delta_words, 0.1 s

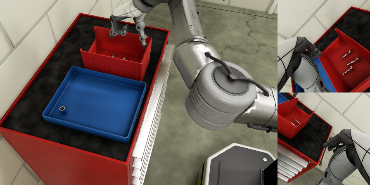R 263 475 827, 0 100 0, -96 0 27, 104, tips 9 -10 133, 25 112 135, 7 113 135, -11 113 131. L -24 524 637, 4 100 -9, 92 -8 -39, 74, tips 9 10 133, 17 -113 134, 7 -47 80, -11 -43 71. Camera 724, 2 79 62, 100 -2 0

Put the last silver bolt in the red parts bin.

R right 0 tipaway 0 L right 16 up 13 near 31 tipaway 1 cw 3 close 1t500500501i500500500m500500500r500500500
